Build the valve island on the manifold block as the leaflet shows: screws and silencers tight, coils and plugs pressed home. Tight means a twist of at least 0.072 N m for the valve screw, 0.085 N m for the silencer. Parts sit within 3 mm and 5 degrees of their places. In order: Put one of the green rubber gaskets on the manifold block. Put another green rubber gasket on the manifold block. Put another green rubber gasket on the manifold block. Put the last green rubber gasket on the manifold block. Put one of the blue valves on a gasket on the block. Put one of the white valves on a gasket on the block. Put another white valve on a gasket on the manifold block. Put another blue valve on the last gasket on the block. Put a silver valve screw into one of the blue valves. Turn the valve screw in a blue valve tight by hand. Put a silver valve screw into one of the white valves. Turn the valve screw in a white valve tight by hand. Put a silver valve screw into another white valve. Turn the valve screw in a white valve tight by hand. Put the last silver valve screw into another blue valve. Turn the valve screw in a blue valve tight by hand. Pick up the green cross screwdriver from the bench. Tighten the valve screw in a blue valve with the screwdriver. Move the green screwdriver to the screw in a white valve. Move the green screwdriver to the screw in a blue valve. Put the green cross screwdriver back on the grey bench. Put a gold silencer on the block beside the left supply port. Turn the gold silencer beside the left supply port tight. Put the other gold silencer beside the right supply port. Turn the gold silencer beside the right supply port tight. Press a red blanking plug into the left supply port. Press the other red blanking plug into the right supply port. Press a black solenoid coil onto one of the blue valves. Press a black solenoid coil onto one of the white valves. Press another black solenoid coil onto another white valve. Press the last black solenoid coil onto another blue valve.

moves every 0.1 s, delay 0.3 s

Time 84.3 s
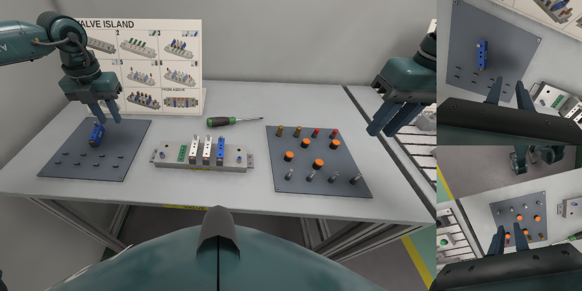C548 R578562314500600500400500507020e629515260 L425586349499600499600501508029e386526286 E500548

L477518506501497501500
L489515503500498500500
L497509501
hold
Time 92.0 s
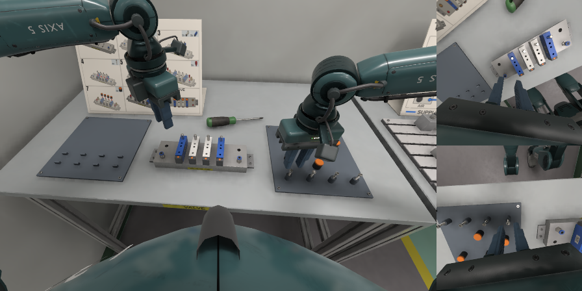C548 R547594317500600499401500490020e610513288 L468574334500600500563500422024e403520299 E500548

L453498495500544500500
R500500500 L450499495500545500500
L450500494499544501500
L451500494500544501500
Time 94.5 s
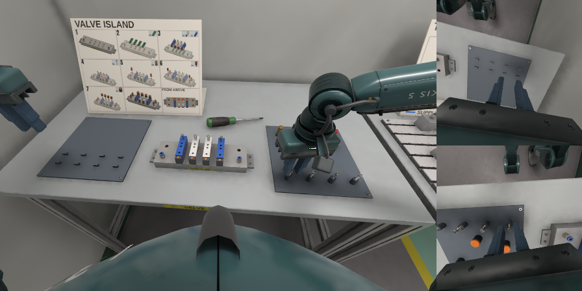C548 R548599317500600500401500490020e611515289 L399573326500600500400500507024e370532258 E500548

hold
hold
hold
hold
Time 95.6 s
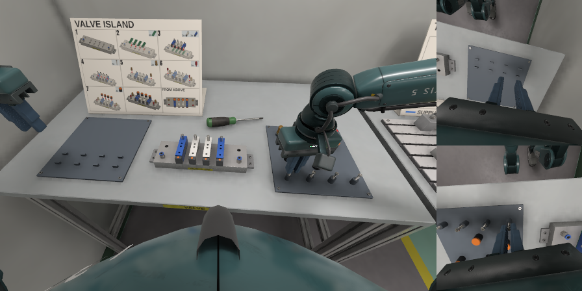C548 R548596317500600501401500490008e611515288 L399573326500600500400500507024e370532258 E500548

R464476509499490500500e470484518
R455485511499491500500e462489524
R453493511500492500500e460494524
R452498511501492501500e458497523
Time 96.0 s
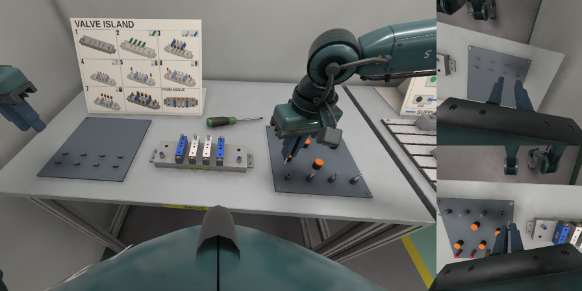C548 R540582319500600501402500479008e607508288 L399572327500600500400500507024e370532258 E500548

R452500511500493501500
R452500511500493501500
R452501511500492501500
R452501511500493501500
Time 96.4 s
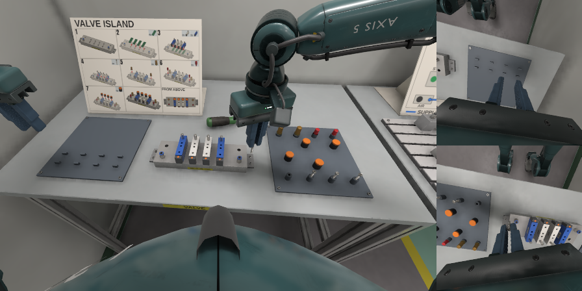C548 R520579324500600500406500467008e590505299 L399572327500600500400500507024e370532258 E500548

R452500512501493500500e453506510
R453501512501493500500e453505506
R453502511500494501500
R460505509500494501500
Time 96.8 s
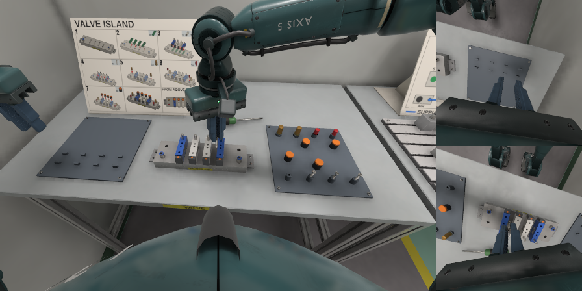C548 R499579329500600499410500457008e570508306 L399572326500600500400500507024e370532258 E500548

R468508508501493500500
R481510505501494501500
R493510502501496501500
R500507502
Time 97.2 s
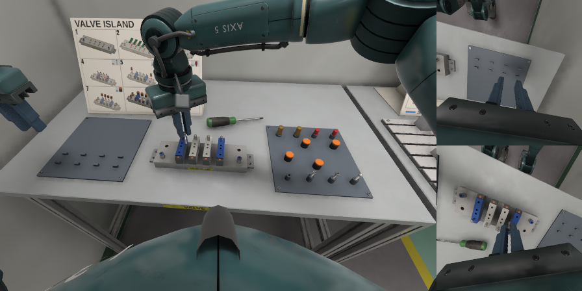C548 R480581333500600499415500448008e550512308 L399572326500600500400500507024e370532258 E500548

R500503501500500500500
R500500500
hold
R501500500
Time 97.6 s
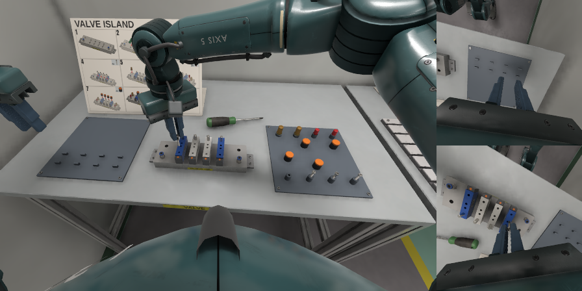C548 R476584334499600500417500444008e545515309 L399572326500600500400500507024e370532258 E500548

R501501502
R502502504500501500500
R502503503
R501504502
R500505500
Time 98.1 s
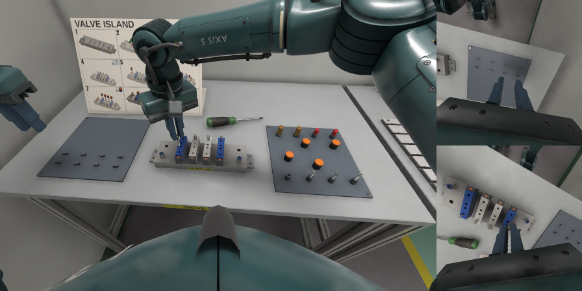C548 R476584335500600500417500444008e545516309 L399572326500600500400500507024e370532258 E500548

R500506500
R500506500
R500505500
R500505500
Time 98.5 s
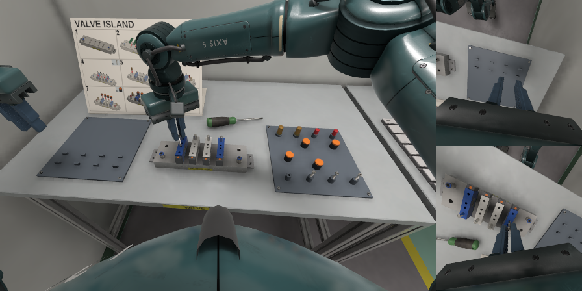C548 R477586336500600500417500445008e545517309 L399572326500600500400500507024e370532258 E500548

R500505500
R500505500
R500505500
R500506500
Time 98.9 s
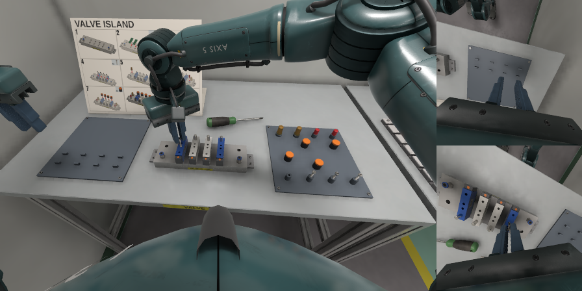C548 R477588336500600500417500445008e545518310 L399572326500600500400500507024e370532258 E500548

R500506500
R499505500
R499505500
R500505500
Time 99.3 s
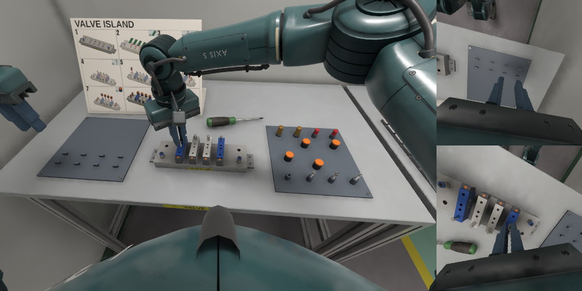C548 R477591336500600500417500445008e545519310 L399572326500600500400500507024e370532258 E500548

R500505500
hold
R500499500
hold
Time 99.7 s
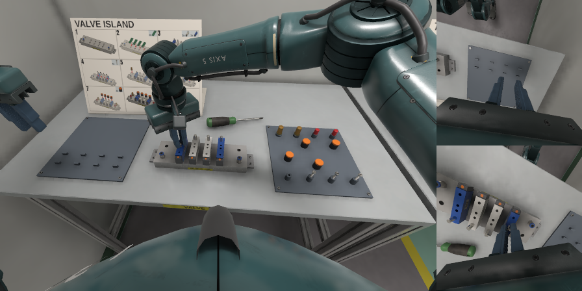C548 R477593336500600500417500445008e544520310 L399572326500600500400500507024e370532258 E500548

hold
hold
hold
hold
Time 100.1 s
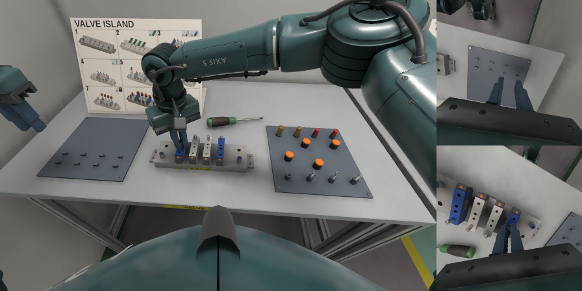C548 R477594335500600500417500445008e545521310 L399572326500600500400500507024e370532258 E500548

R500500500500523500500
R500500500500546499500
R500500500500553499500
R500500500500553500500
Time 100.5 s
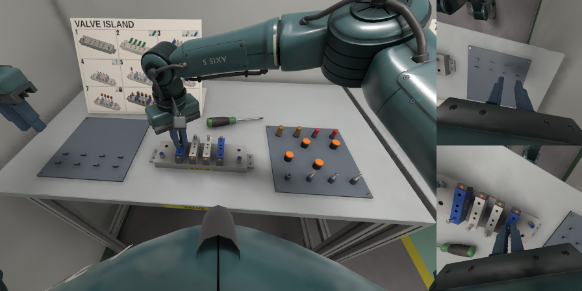C548 R477593336499600500414500448008e545520310 L399572326500600500400500507024e370532258 E500548

R500500500500554500500e496489496
R500500500500555500500
R500500500500554500500
R500501500499554500500
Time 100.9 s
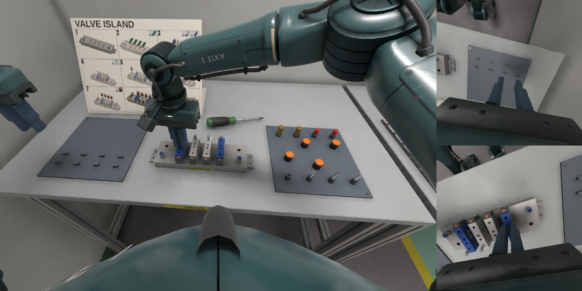C548 R477593336500600501403500525008e543518309 L399572326500600500400500507024e370532258 E500548

R500500500500554500500e493488494
R500500500500554500500
R500499500500554500500e497496498
R500500500500554500500
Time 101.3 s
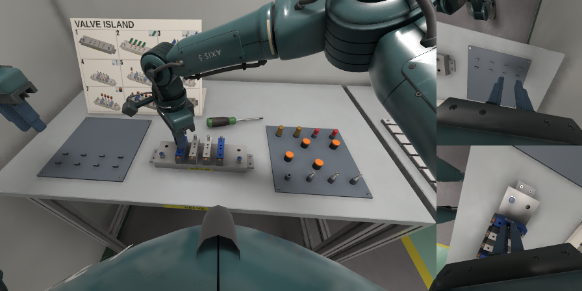C548 R477593336500600500453500588008e541514308 L399573326500600500400500507024e370532258 E500548

R500500500500554500500e500502501
R500500500500554499500
R500500500499555500500e500502501
R500500500500555500500
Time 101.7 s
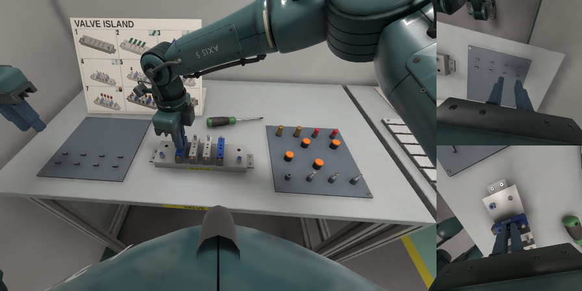C548 R477593336500600501532499595008e539510306 L399572326500600500400500507024e370532258 E500548

R501500500500554500500e501501501
R500500500500554499500
R500500500499555500500e500501501
R500500500500554500500e501501501
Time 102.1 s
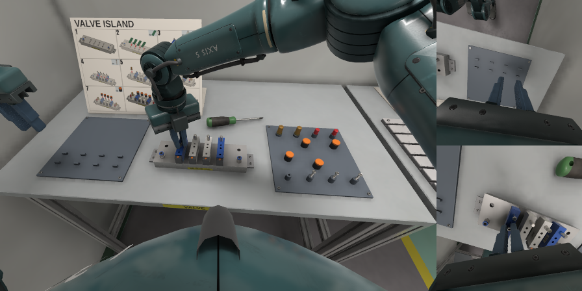C548 R477593336500600501591500540008e539510306 L399572326500600500400500507024e370532258 E500548

R500500500500554500500e501502501
R500500500500554499500
R500500500499554500500e500500500
R500500500500555500500
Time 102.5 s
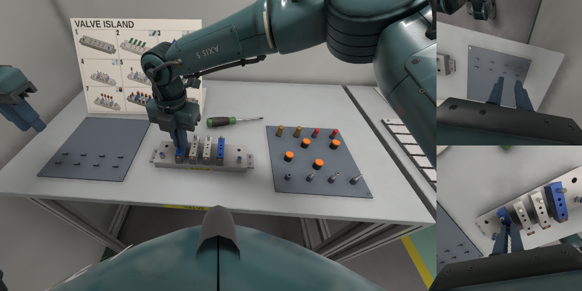C548 R477593336500600500592500461008e540511306 L399572326500600500400500507024e370532258 E500548

R501500500500554500500
R500500500500550499500
R500500500499532499500
R500500500500511500500
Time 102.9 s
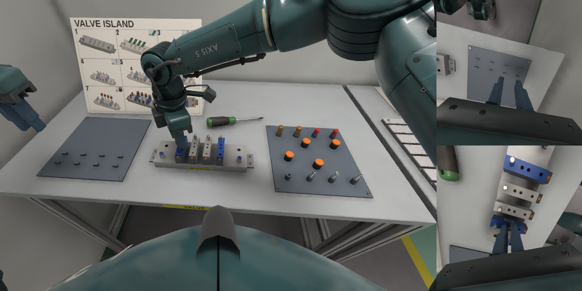C548 R477593335500600500534500406008e539510305 L399572326500600500400500507024e370532258 E500548

hold
R500500500500500500500
hold
R500500500500496500510
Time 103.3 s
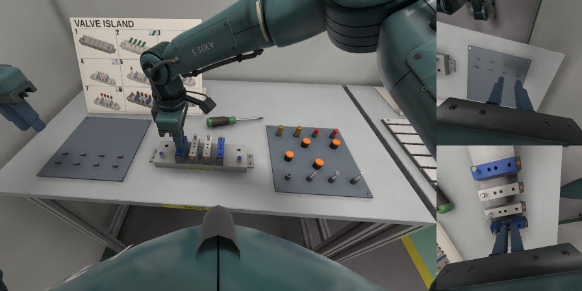C548 R477593335500600500496500400008e537507304 L399572326500600500400500507024e370532258 E500548

R500500500500478500507
R500500500500458500500
R500500500500448501500
R500500500500447501500
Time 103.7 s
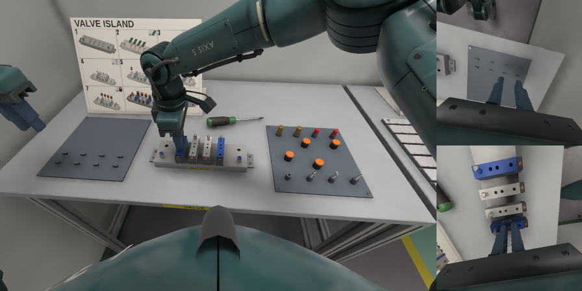C548 R477593336500600500502500400014e537507304 L399572326500600500400500507024e370532258 E500548

R500500500500447500500
R500500500501446500500
R500500500501447500500
R500500500500447500500
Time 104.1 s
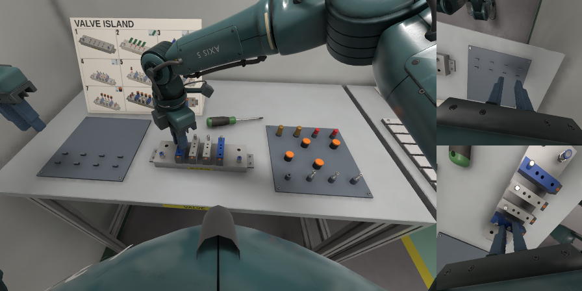C548 R477593336500600500571500430015e540512306 L399572326500600500400500507024e370532258 E500548

R500500500500447500500
R500500500500447501500
R500500500500447501500
R500500500500446501500
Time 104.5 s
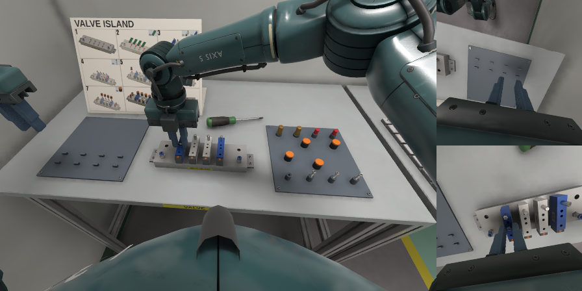C548 R477593336501600500600499503015e542516308 L399572326500600500400500507024e370532258 E500548

R500500500500446500500
R500500500500446500500e501504501
R500500500501447500500
R500500500501447501500
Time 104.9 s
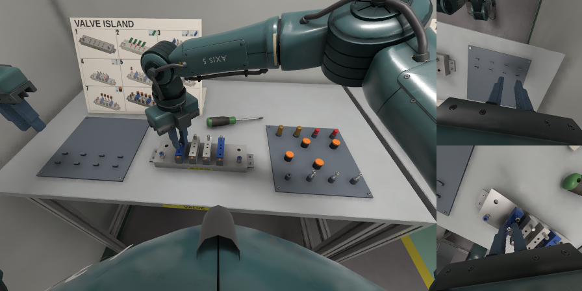C548 R477593336500600500567500574015e545520310 L399572326500600500400500507024e370532258 E500548

R500500500500447501500
R500500500500447500500
R500500500500446500500
R499500500500446500500
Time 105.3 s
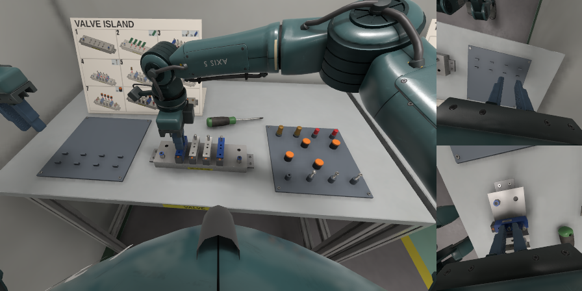C548 R477593336500600501493499600015e545523311 L399572327500600500400500507024e370532258 E500548

R500500500500447500500
R500500500500446501500
R500500500500447501500e500503501
R500500500500447500500
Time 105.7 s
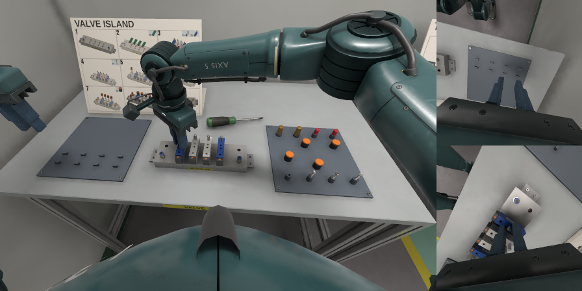C548 R477593336500600500423500563015e546526311 L399572326500600500400500507024e370532258 E500548

R500500500501447500500
R500500500501446501500
R500500500500446501500
R500500500500450500485
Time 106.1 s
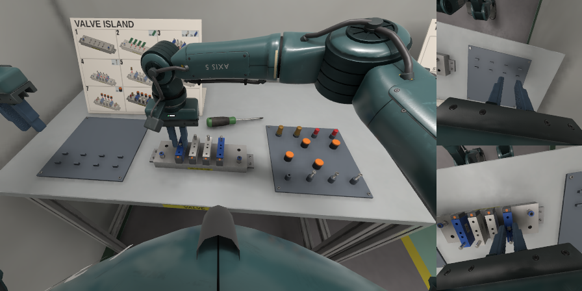C548 R477593336500600500401500488015e547528312 L399572327500600500400500507024e370532258 E500548

R500501500500469500500
R500502500500493500500
R500502500500522500500
R500502500500544499500
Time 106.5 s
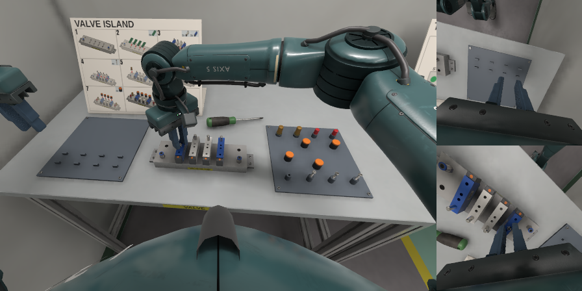C548 R477593336500600500435500424010e547530312 L399572326500600500400500507024e370532258 E500548

R500502500500553499500e498493499
R500502500500556499500
R500502500500556500500
R500502500499555500500
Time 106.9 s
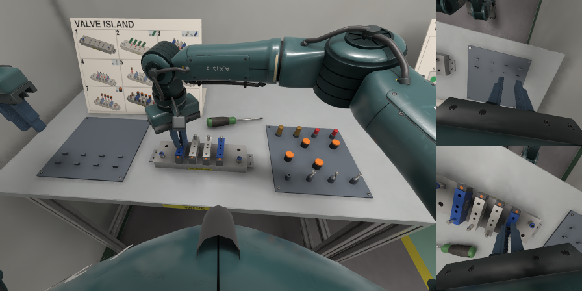C548 R477593336500600500411500455007e547530312 L399572327500600500400500507024e370532258 E500548

R500502500499555500500
R500502500500555499500
R500502500500556499500
R500502500500556500500
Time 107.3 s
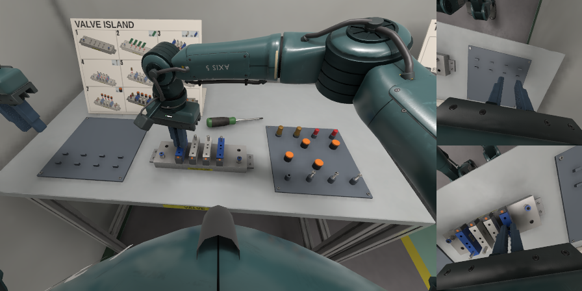C548 R477593336500600500406499535007e547528312 L399573327500600500400500507024e370532258 E500548

R500502500499555500500e497491498
R499502500499555500500
R499502500500556499500
R500502500500556499500
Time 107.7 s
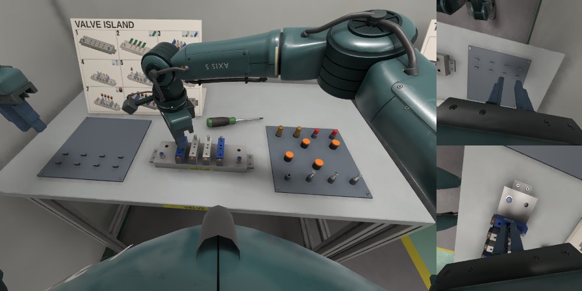C548 R477593336500600501463499593007e546526312 L399573327500600500400500507024e370532258 E500548

R500502500500555500500
R500502501500555500500
R500502501499556499500
R500502501499556499500
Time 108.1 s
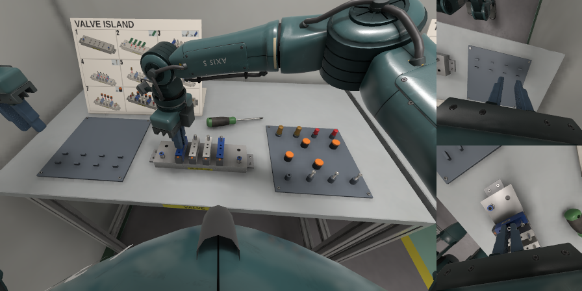C548 R477593336500600501543500590007e545522311 L399572327500600500400500507024e370532258 E500548

R500502501500555500500
R500502501501555500500
R500502501500555499500
R500502501500555499500
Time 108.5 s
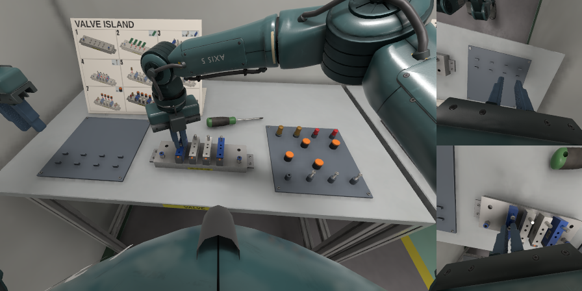C548 R477593336500600500596500529007e544519310 L399572327500600500400500507024e370532258 E500548

R500502501500556499500e492489495
R500502501500556499500
R500502501500556499500
R500502501500555500500
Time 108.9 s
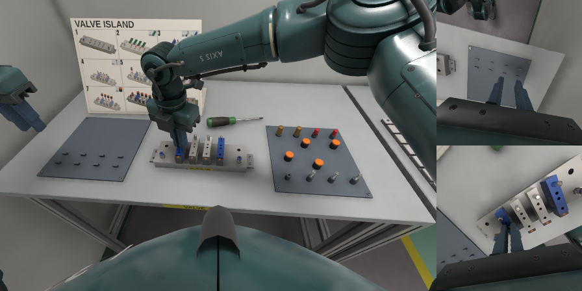C548 R477593336500600500587500450007e542516308 L399572327500600500400500507024e370532258 E500548

R500502501500555500500
R500502501500552499500
R500502501500532500500
R500502501500511500500
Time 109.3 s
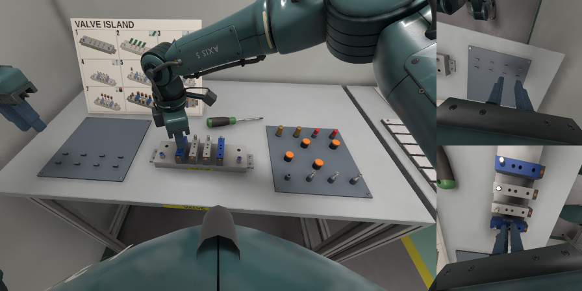C548 R477593336500600500521500402007e539511306 L399572327500600500400500507024e370532258 E500548

hold
hold
R500500500
hold
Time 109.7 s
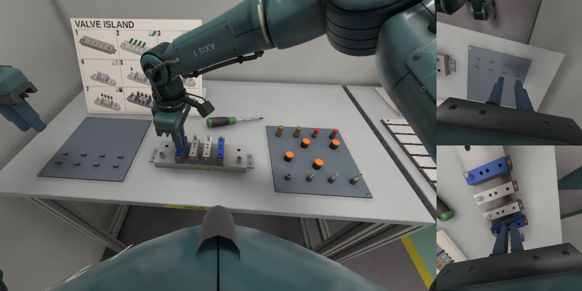C548 R477593336500600500483500402007e537508304 L399572327500600500400500507024e370532258 E500548

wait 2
R500501500500477500510
R500501500500454500508
R500502501500447500500
R500501501500446500500
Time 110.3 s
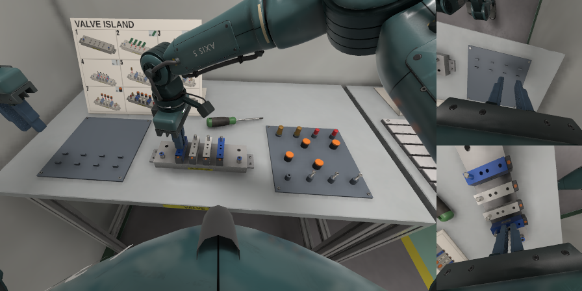C548 R477593336500600500483500402007e537508304 L399572326500600500400500507024e370532258 E500548

R500500500500445500500
R500500500500445501500
R500500500500446501500
R500500500500445500500
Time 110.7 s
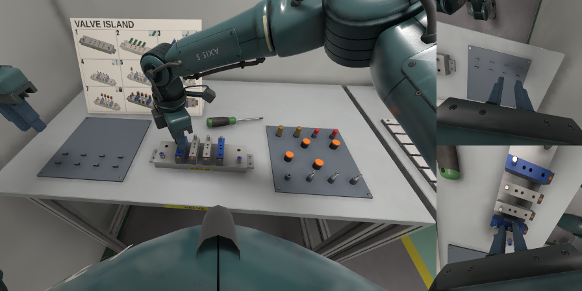C548 R477594336500600500554500416015e540513307 L399572326500600500400500507024e370532258 E500548

R500500500501445500500
R500500500501445501500
R500500500500446501500
R500500500500446500500
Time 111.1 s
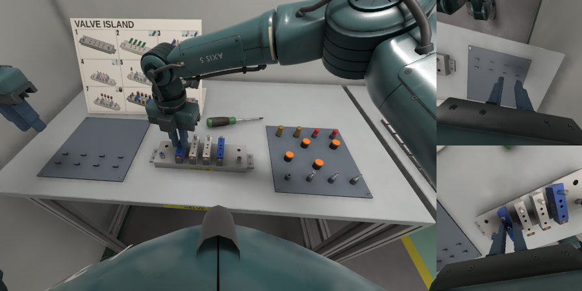C548 R477594336500600500599500483015e543517309 L399572326500600500400500507024e370532258 E500548

R500500500500445500500e501504501
R500500500500445500500
R500500500500445501500
R500500500500446501500
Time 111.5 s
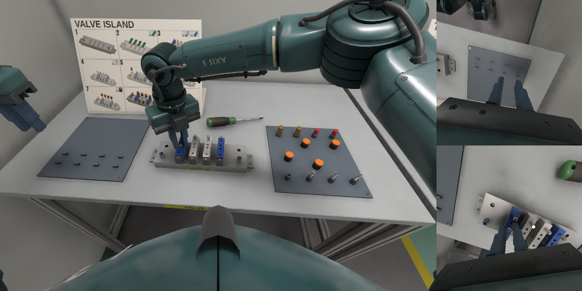C548 R477594336500600500579500561015e544521310 L399573326500600500400500507024e370532258 E500548

R500500500501446500500
R500500500501446500500
R500500499500445501500
R500500500500445500500
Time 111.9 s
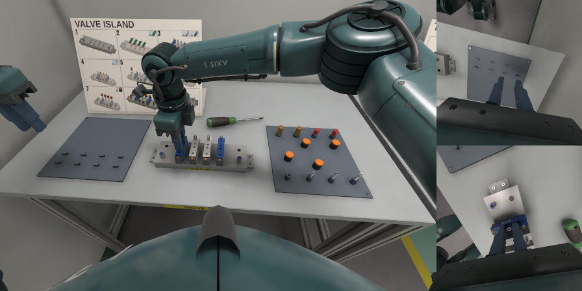C548 R477594336500600500508500600015e545524311 L399572326500600500400500507024e370532258 E500548

R500500500500445500500
R500500500500446500500
R500500500500445501500e502501500
R500500500500445501500
